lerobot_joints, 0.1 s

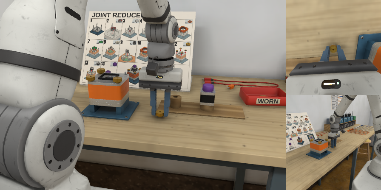R joints 15 20 123 0 37 -16, 470 -109 22, 0 0 -100, -1 100 0, 24. Torso joints 405. Base. Camera -222 -220 334, 91 21 -35, 22 -97 -1
{"j1.pos": 14.9, "j2.pos": 19.9, "j3.pos": 123.1, "j4.pos": 0.4, "j5.pos": 37.1, "j6.pos": -15.8, "grip.pos": 21, "t1.pos": 405.0, "forward.pos": 0.0, "left.pos": 0.0, "turn_left.pos": 0.0}

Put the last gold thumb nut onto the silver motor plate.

{"j1.pos": 15.0, "j2.pos": 16.5, "j3.pos": 121.8, "j4.pos": 0.3, "j5.pos": 41.8, "j6.pos": -17.5, "grip.pos": 18, "t1.pos": 405.0, "forward.pos": 0.1, "left.pos": 0.0, "turn_left.pos": 0.0}
